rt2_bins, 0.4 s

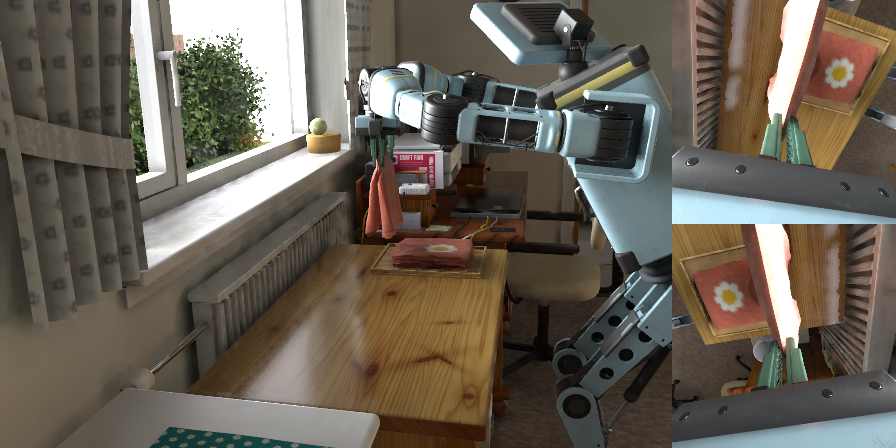R 601 -92 296, 0 1 -100, 100 5 0, 7. L 597 42 297, 0 -2 -100, -100 -4 0, 8. Base. Camera 211 1768 586, 28 -93 -25, -96 -27 -5

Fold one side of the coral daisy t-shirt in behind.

0 136 127 120 128 128 126 244 137 127 121 128 128 126 241 128 128 128
